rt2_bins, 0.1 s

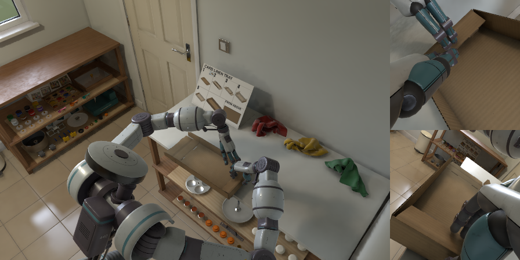R 702 -181 861, -1 13 -99, -7 99 13, 45, tips 21 26 153, 30 90 154, 6 91 155. L 786 -8 844, 3 11 -99, 19 97 12, 35, tips 73 -128 92, 38 -177 119, 6 -190 125. Base. Camera -144 -809 2293, 47 53 -71, 71 -70 -6

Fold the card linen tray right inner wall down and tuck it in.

0 128 128 126 125 128 128 166 128 130 128 128 127 128 128 127 128 128 128 128 128 128 128 181 128 128 128 128 128 128 128 128 128 128 128 128
